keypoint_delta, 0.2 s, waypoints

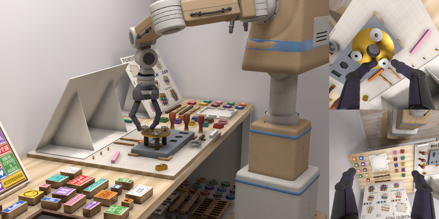R 317 139 2068, 0 100 0, -56 0 -83, 126, tips 0 -74 146, 0 74 147. L -60 435 1573, 0 100 0, -89 0 -45, 30, tips 0 24 146, 0 -23 147. Base. Camera 540, 0 23 97, 100 -1 0

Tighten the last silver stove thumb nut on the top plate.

R500500500500500500500500500 L500500501514500477485500523t500500500i500500500 B500500500
